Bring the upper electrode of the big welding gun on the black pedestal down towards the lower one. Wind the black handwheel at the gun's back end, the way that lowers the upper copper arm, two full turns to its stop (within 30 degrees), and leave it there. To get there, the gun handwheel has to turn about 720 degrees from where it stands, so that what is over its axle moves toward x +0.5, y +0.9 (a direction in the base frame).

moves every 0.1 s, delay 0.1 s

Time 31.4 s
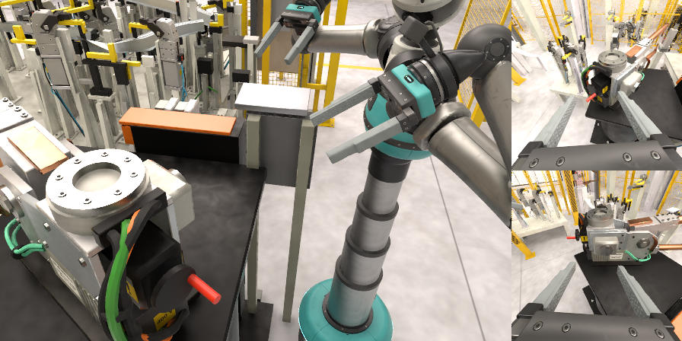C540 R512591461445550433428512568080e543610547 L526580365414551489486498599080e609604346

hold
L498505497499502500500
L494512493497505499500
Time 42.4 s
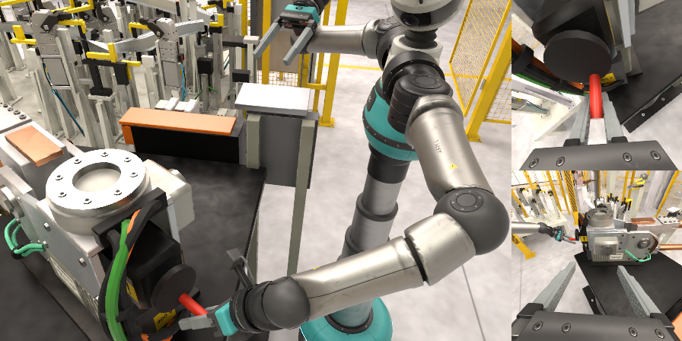C540 R512591461445551434428512568080e543610547 L475663345432568528562532571018e577594340

L512483511
L510480508
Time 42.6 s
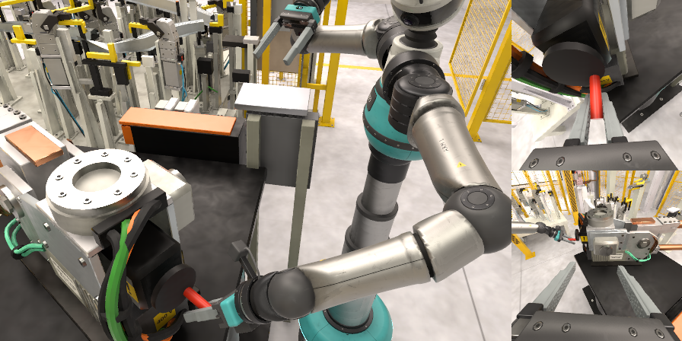C540 R512591461445551434428512568080e543610547 L476661347433568528562532571018e580593340

L508479506
L506479504
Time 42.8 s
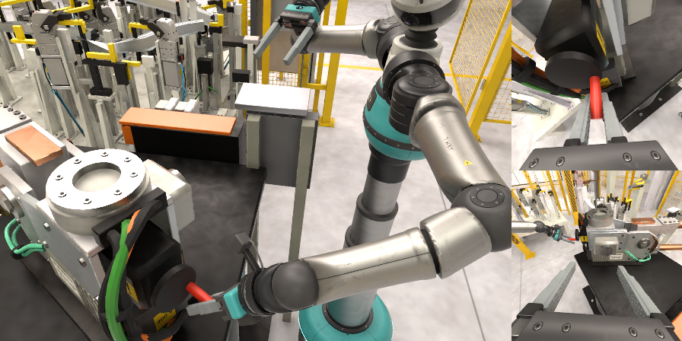C540 R512591461445551434428512568080e543610547 L477659348432568528562533571018e581593340

L504481502
L503484501
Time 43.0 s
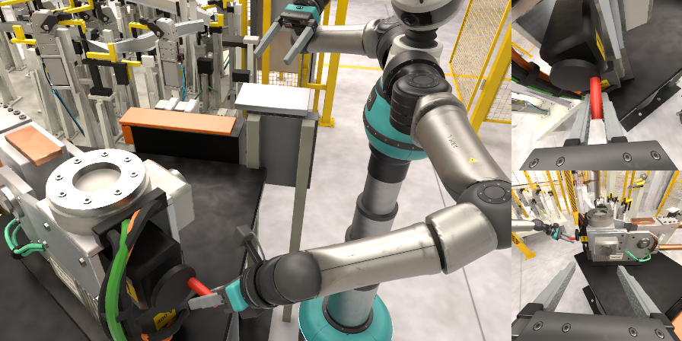C540 R512591461445551434428512568080e543610547 L478655349433569528563532571018e582592340

L502487500
hold
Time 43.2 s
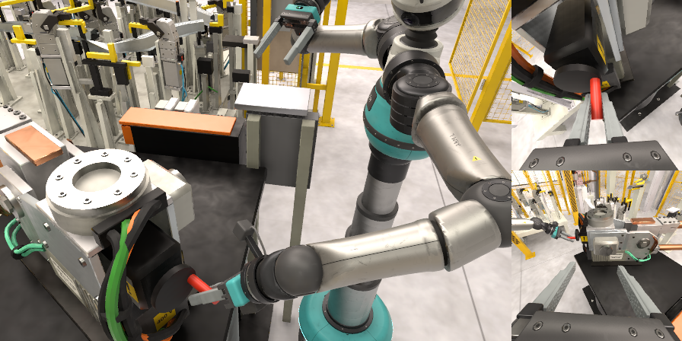C540 R512591461445551434428512568080e543610547 L478653349434569528563531571018e583591340

hold
hold
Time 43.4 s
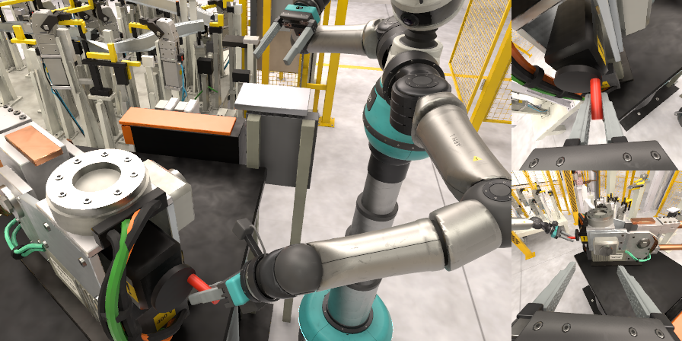C540 R512591461445551434428512568080e543610547 L478653350433569528563532571018e583591340

hold
hold
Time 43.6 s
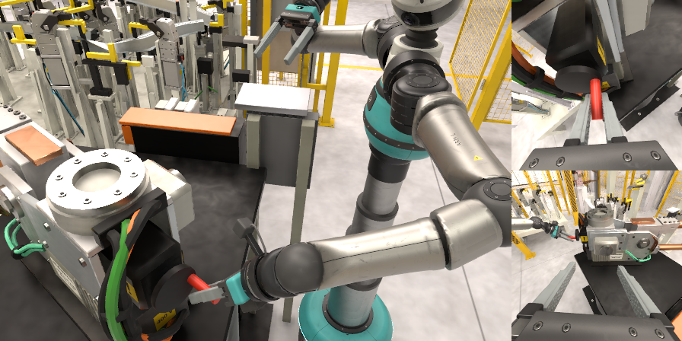C540 R512591461445551434428512568080e543610547 L479653350433569528563532571018e583591340

L502492498500499501540
L504491498500499501540
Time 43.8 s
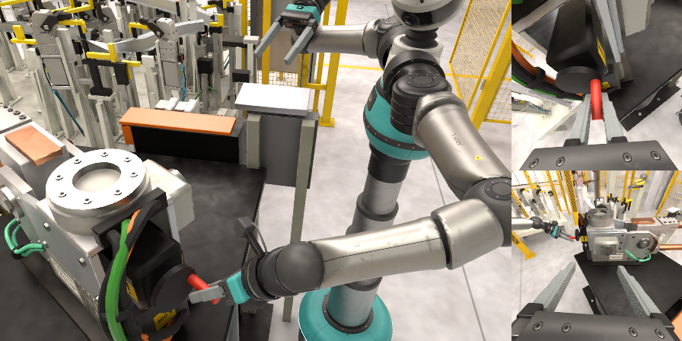C540 R512591461445551434428512568080e543610547 L479652350433569528563532571018e583591340

L510487496500499500540
L518489494500500498540
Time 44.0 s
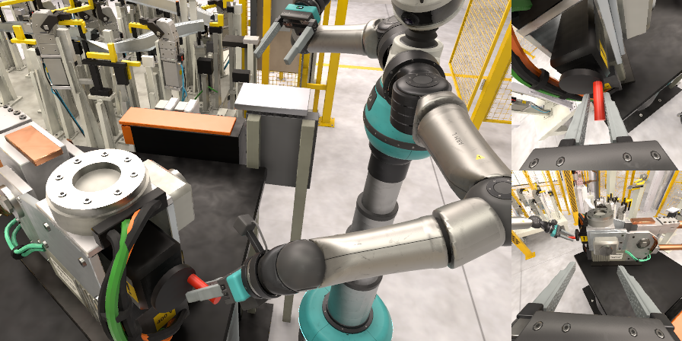C540 R512591461445550433428512568080e543610547 L478649349431567527561534572030e584591340

L524480491500501499540
L531472489500501499532
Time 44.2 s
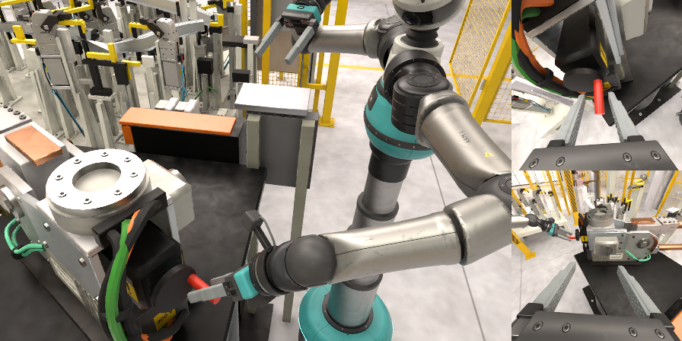C540 R512591462445550433428512568080e543610547 L482647348432568527561533572048e588590341

L535468488e535497507
L534469487e532498508
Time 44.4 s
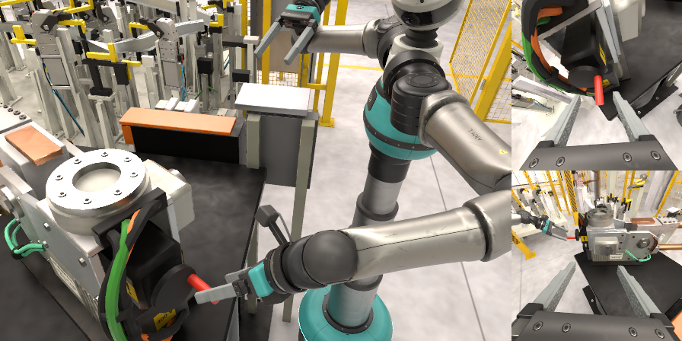C540 R512591461445550433428512568080e543610547 L490639345432568527562533571071e598588342

L527474489e524498507
L519481493e515498505
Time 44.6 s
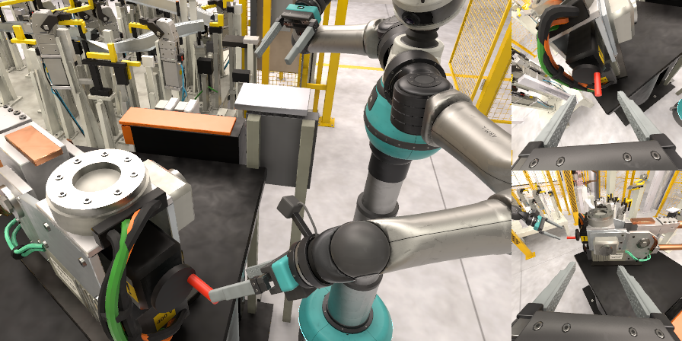C540 R512591462445550433428512568080e543610547 L497632342432568527562533571080e604588344

L510490497e509500503
L503497499500500500500
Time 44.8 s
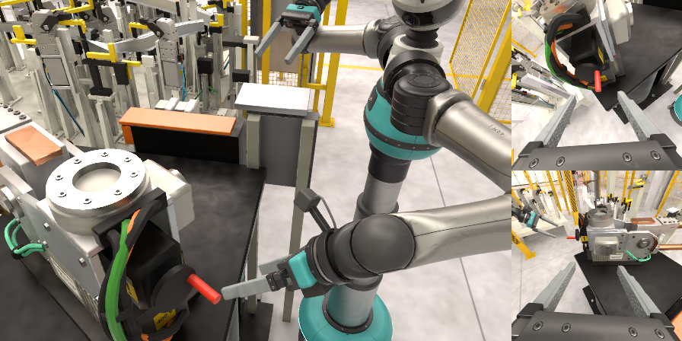C540 R512591461445550433428512568080e543610547 L500629341433569527562533571080e605588344

hold
hold
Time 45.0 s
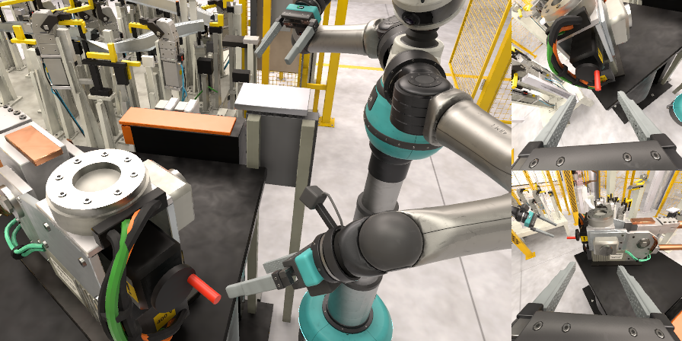C540 R512591461445550433428512568080e543610547 L501628340432568527562533571080e606588344

L500500500
hold
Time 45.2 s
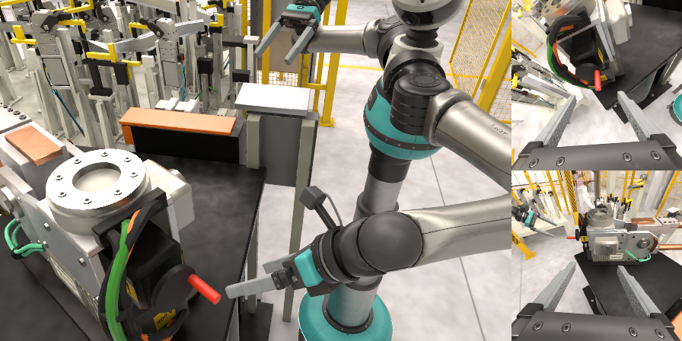C540 R512591461445550433428512568080e543610547 L501628340432569527562533571080e606588344

hold
hold
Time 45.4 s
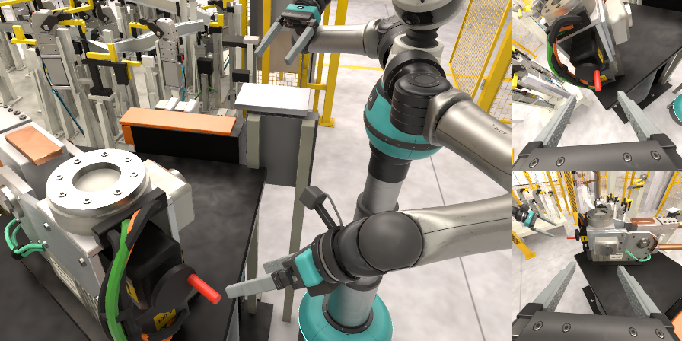C540 R512591461445550433428512568080e543610547 L501628340433569527562533571080e606588344

hold
hold
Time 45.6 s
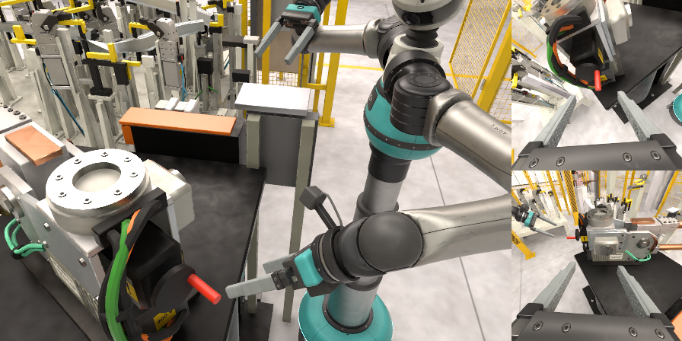C540 R512591461445550433428512568080e543610547 L501628340433569527562533571080e606588344

done
